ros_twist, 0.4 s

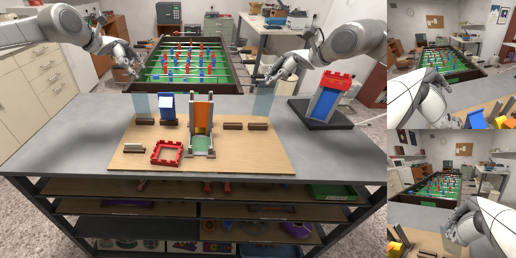R 721 -249 218, 9 54 -84, 99 -14 2, 0, tips 18 45 134, 25 60 133, 6 59 131, -11 43 72. L 752 185 243, 1 -56 -83, -100 3 -3, 40, tips 12 -12 134, 16 -90 135, 7 -47 80, -11 -44 71. Camera 142 0 484, 78 0 -63, 0 -100 0

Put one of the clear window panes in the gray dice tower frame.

right_twist: {linear: {x: -0.004, y: 0.074, z: 0.108}, angular: {x: 0.00, y: -0.01, z: -0.70}}
right_gripper: {position: 0.000}
right_thumb: {thumb_x: 0.000, thumb_y: 0.000, thumb_z: 0.000}
right_index: {index_x: 0.000, index_y: 0.000, index_z: 0.000}
right_middle: {middle_x: 0.000, middle_y: 0.000, middle_z: 0.000}
right_ring: {ring_x: 0.000, ring_y: 0.000, ring_z: 0.000}
left_twist: {linear: {x: 0.000, y: 0.000, z: 0.000}, angular: {x: 0.00, y: 0.00, z: 0.00}}
left_gripper: {position: 0.041}
left_thumb: {thumb_x: 0.000, thumb_y: 0.000, thumb_z: 0.000}
left_index: {index_x: 0.000, index_y: 0.000, index_z: 0.000}
left_middle: {middle_x: 0.000, middle_y: 0.000, middle_z: 0.000}
left_ring: {ring_x: 0.000, ring_y: 0.000, ring_z: 0.000}
